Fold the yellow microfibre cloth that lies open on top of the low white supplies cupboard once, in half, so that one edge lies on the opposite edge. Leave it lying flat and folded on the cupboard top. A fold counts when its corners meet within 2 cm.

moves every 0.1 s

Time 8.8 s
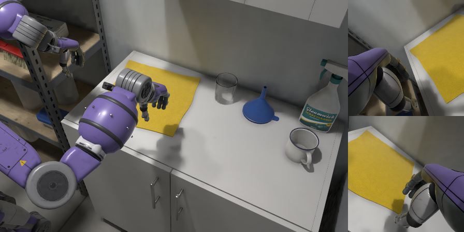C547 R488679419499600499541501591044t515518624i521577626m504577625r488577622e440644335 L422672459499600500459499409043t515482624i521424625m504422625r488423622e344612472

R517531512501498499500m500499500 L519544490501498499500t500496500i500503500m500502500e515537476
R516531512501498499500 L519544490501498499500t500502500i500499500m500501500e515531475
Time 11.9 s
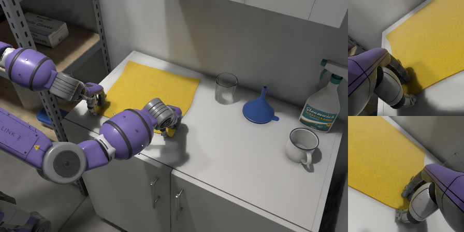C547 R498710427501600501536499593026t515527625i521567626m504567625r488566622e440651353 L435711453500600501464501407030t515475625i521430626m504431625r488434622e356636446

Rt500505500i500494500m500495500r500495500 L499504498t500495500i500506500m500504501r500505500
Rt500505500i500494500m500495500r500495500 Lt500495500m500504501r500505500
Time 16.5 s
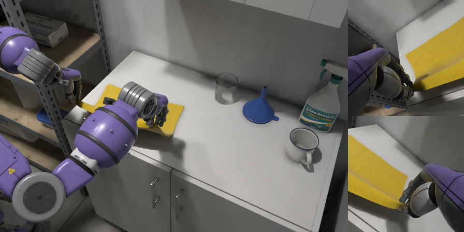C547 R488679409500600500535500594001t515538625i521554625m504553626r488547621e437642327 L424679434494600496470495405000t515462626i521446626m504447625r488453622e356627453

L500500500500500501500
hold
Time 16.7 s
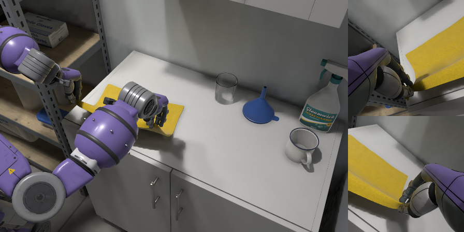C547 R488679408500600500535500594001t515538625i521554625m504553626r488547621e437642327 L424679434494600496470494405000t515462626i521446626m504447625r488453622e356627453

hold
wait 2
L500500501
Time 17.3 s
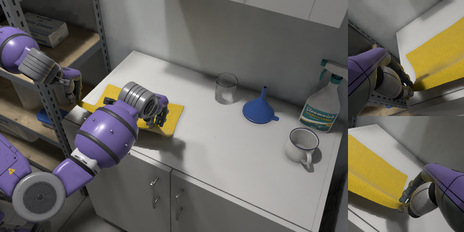C547 R488679408500600500535500594001t515538625i521554625m504553626r488547621e437642327 L424679434493600496470494405000t515462626i521446626m504447625r488453622e356628453

hold
hold
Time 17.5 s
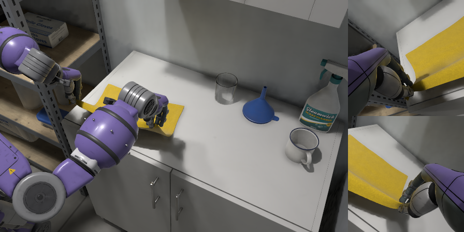C547 R488679408500600500535500594001t515538625i521554625m504553626r488547621e437642327 L424679434493600496470494405000t515462626i521446626m504447625r488453622e356628453

hold
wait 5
R503496509 L503495509500501499500e500492506
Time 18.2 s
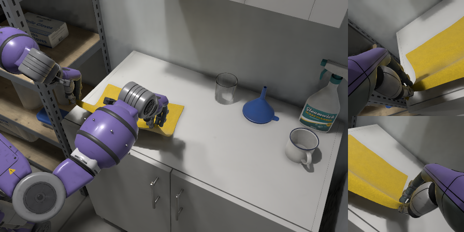C547 R488679409500600500535500594001t515538625i521554625m504553626r488547621e437642327 L424679434494600496470494405000t515462626i521446626m504447625r488453622e356628453

R507493518 L507492518501502498500e498487511
R511497526 L510497527501502498500
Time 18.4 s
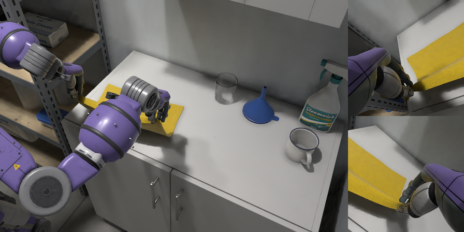C547 R489677412500600500535500594001t515538625i521554625m504553626r488547621e440641330 L426677437495600497468495405000t515462626i521446626m504447625r488453622e356625455

R513507531 L512506532502503497500
R513517534 L513516535502503497500
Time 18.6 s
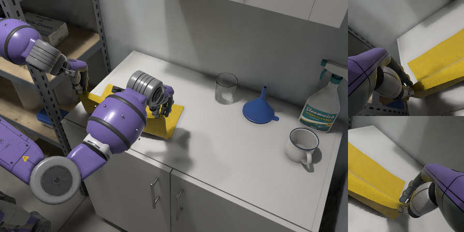C547 R492679418500600500535500594001t515538625i521554625m504553626r488547621e443641335 L428678444496600498467497406000t515462625i521446626m504447625r488453622e355624457

R513524536 L514524536502504497500
R513527536 L513527536502504497500
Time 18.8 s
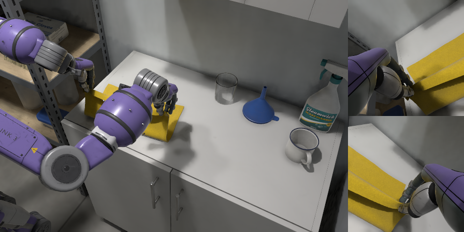C547 R495683425500600500535501594000t515538625i521554625m504553626r488547621e445642343 L431683451498600499464499407000t515461625i521446626m504447625r488453622e354624458

R513527535 L513528536503503496500
R513528534501501499500 L513528535503503496500
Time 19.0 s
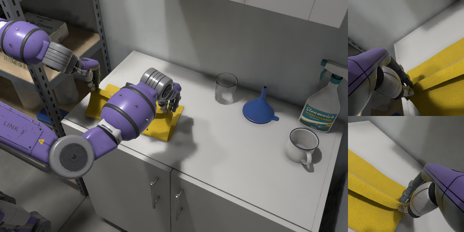C547 R498690435499600500535501594000t515538625i521554625m504553626r488547621e446644352 L435690461501600502462502408000t515461625i521446626m504447625r488453622e353626458

R513529533 L512530533502503496500
R511528530 L511528530502503497500
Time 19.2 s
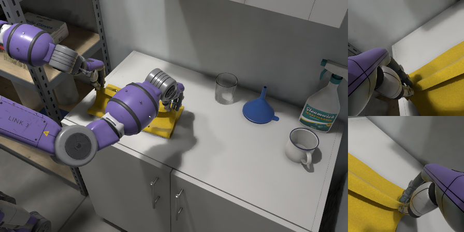C547 R501696441500600500536500593001t515538625i521554625m504553626r488547621e446645361 L437696468503600503460504409000t515461625i521446626m504447625r488453622e354627457

R510525526 L510526526502503497500
R508521521 L509521521
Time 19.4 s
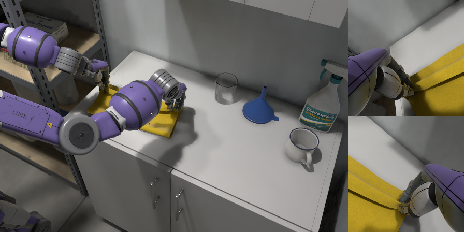C547 R503701446500600500536500593001t515538625i521554625m504553626r488547621e445645369 L439701473504600504458505409000t515461625i521446626m504447625r488453622e355629455

R506517517 L506517516501502498500
R504512512 L505512511501502498500
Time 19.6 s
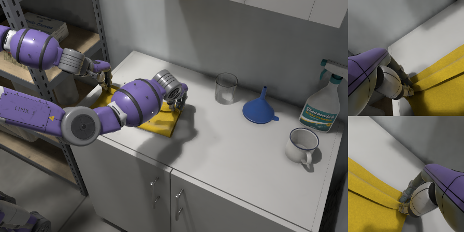C547 R504704450500600500536500593001t515538625i521554625m504553626r488547621e445645375 L441704476505600504457506410000t515461625i521446626m504447625r488453622e356630452

R503507508500501500500 L503509508501501498500
R502503504
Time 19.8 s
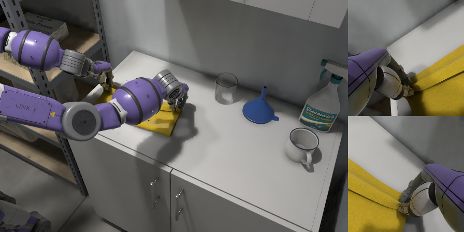C547 R504706451499600500537500593001t515538625i521554625m504553626r488547621e445644378 L441706478507600505457507410000t515461625i521446626m504447625r488453622e357631451

hold
R500501500
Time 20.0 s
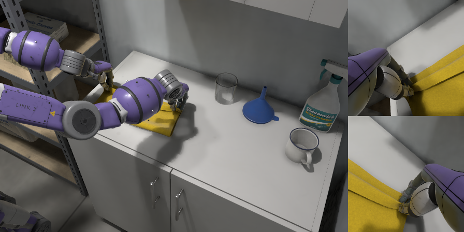C547 R505706451500600500537500593001t515538625i521554625m504553626r488547621e445644379 L441706478507600505457507410000t515461625i521446626m504447625r488453622e357631450

L500500500
Rm501497498
Rt501508497i500497499m500501499r500505501 Lt500491497i500504498m500499500r499495500
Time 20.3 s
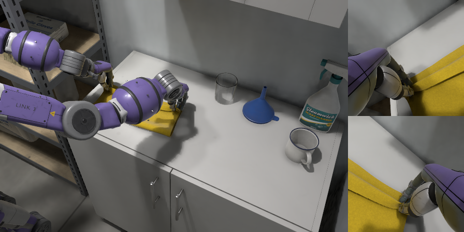C547 R504706451500600500537500593001t515538625i521554625m504553626r488547621e445644379 L441706478507600505457507410000t515461625i521446626m504447625r488453622e357631450

Rt500497499i500506500m500508500r500512501 Lt500503498i500495499m500492500r499485501
Rt500490500i500512500m500513500r500516501 Lt500511499i500489499m500487500r500483500
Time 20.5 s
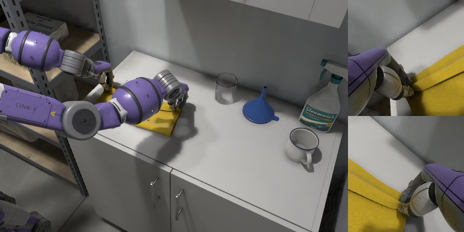C547 R504706451500600500537500593003t515538624i521555626m504556625r487552622e445644379 L441706478507600505457507410002t515461625i521444626m504444625r487447622e357631450

Rt500488500i500513500m500512500r500511500 Lt500513499i500488499m500488500r501489499
Rm500507500r500509499 Lm500493500r501492499
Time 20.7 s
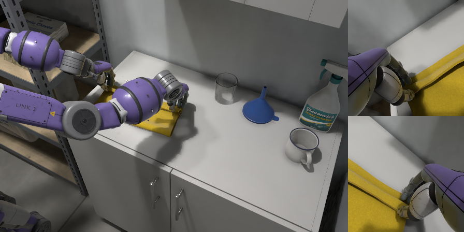C547 R505706451500600500537500593019t515530624i521564625m504565625r487562622e445644379 L441706478507600505457507410019t515470624i521436625m504435625r487437622e357631450

Rt500496500i500503500 Lt500504500i500497500m500498500
hold
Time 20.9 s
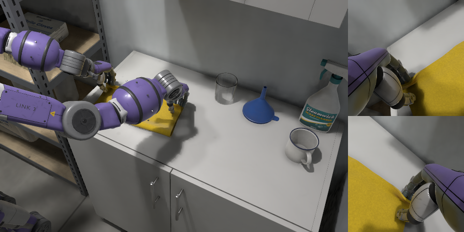C547 R505706451500600500537500593026t515526624i521567626m504567625r487566621e445644379 L441706478507600505457507410026t515474624i521433625m504433625r488434621e357631450

R500499500t500499500i500501500m500501500r500503500 L500499500t500502500i500498500m500498500r500496500
R500494500t500494500i500507500m500507500r500508500 L500495500t500508500i500492500m500492500r500492500
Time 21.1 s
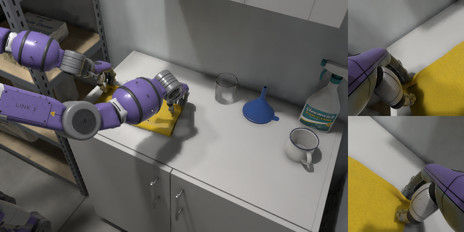C547 R505706451500600500537500593026t515526624i521567625m504567625r487567621e445644379 L441706478507600505457507410026t515474624i521433625m504433625r488432621e357631450

R500489500t500488500i500512500m500512500r500513500 L500489500t500513500i500487500m500487500r500487500
R500482499t500484500i500516500m500516500r500515501 L500482499t500516500i500484500m500484500r500486500
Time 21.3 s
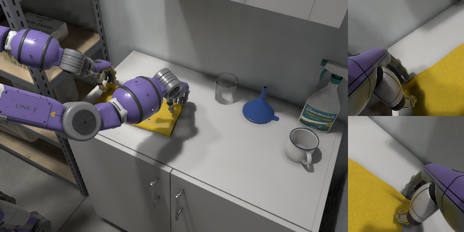C547 R505704451500600500537500593038t515521624i521574626m504573625r487574621e445644378 L441704478507600505457508410040t515480624i521426625m504426625r488425621e356630452

R499477497t500487500m500512500r500512500 L499477498r500489500e493493513
R498471493 L496471494e490492517
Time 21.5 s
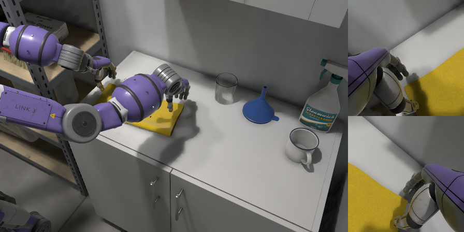C547 R504699451500600500537500593057t515511625i521583626m504583625r487583622e446643375 L441699477507600505457508410058t515490624i521416625m504416625r488416621e355628455

R496468486 L493468488
R494470475i500501500 L487470478
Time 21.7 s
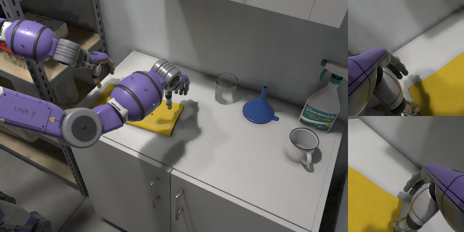C547 R504692448500600500537500593062t515508624i521585626m504585625r487586621e447643370 L440692475507600505457508410062t515492624i521415625m504415625r488414621e352626459

R492476465 L482476469
R492485462 L480485466
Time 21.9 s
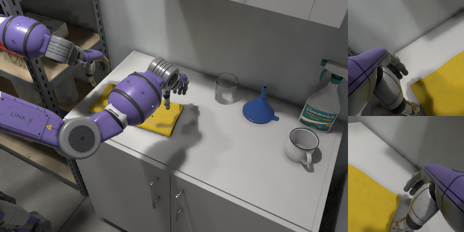C547 R502687441500600500537500593062t515508624i521585626m504585625r487586621e448643362 L436687469508600505457508410062t515492624i521414625m504414625r488414621e350625462

R493491465 L482492469
R494497472 L485498475
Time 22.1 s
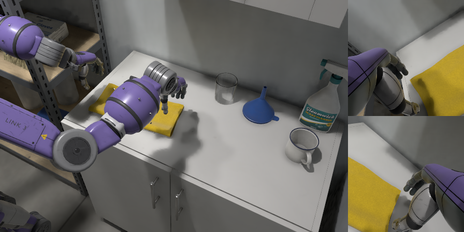C547 R501685434500600500537500593062t515508624i521585626m504585625r487586621e447642353 L432685463508600505457508410062t515492624i521414625m504414625r488414621e348625464

R496499478 L488500480
R497500487 L493500488
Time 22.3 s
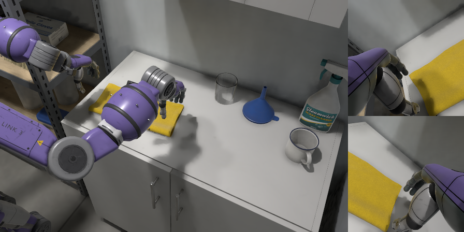C547 R500685429500600500537500593063t515508624i521585626m504585625r487586621e447642348 L430685458507600505457508410062t515492624i521414625m504414625r488414621e347625464

R499500495
hold
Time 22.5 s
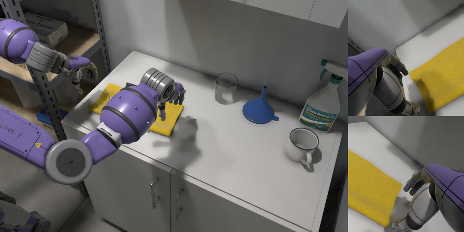C547 R499684428500600500537500593063t515508624i521585626m504585625r487586621e446642347 L429685457507600505457508410062t515492624i521414625m504414625r488414621e347625464

L500501500
hold
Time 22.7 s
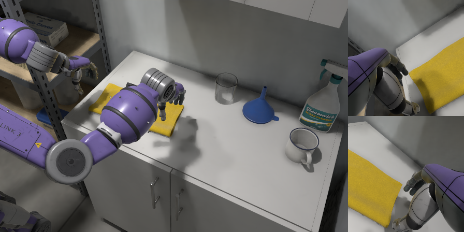C547 R499684428500600500537500593063t515508624i521585626m504585625r487586621e447642347 L429685457507600505457507410062t515492624i521414625m504414625r488414621e347625464

hold
hold
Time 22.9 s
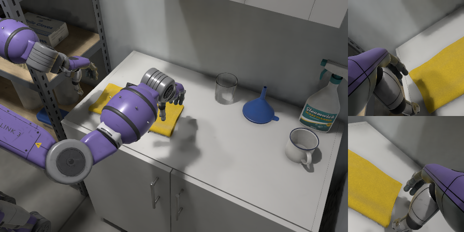C547 R499684428500600500537500593063t515508624i521585626m504585625r487586621e447642347 L429685457507600505457507410062t515492624i521414625m504414625r488414621e347625464

hold
hold
